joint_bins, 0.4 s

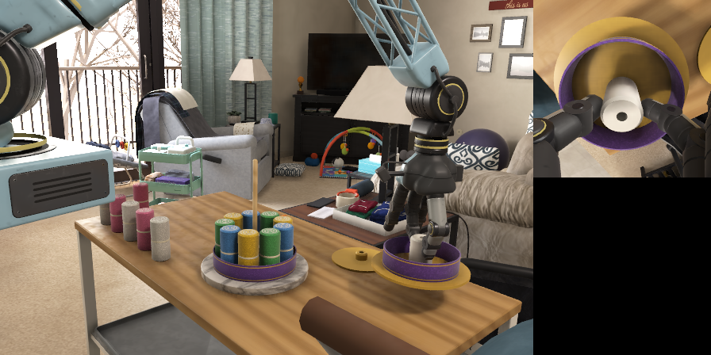R joints 36 49 3 93 -4 38 -77, 655 -407 126, 0 0 -100, 71 71 0, 37, tips 0 -32 175, 30 103 173, 0 29 178, -30 100 175. Torso joints 553. Camera -226 -736 473, 75 61 -24, 64 -77 1

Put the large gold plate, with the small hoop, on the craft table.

128 140 128 125 127 119 128 38 128 128 128 128 128 128 128 128 128 128 128 128 128
